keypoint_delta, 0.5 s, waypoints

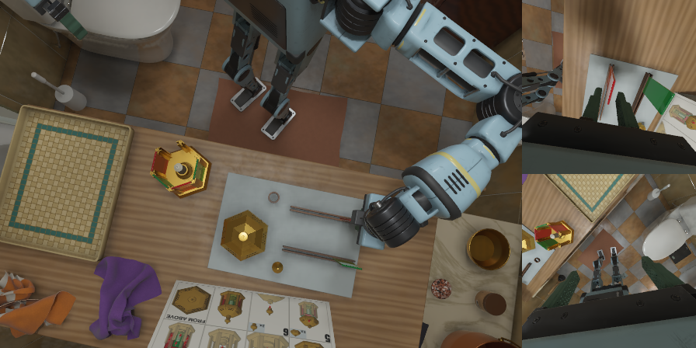R -360 600 360, 0 100 0, -73 0 68, 110. L 241 882 -9, 0 100 1, -20 1 -98, 26. Base. Camera 1028, 0 99 12, 100 0 0

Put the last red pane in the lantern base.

R500500500 L501544501500500498500501498 B500500500
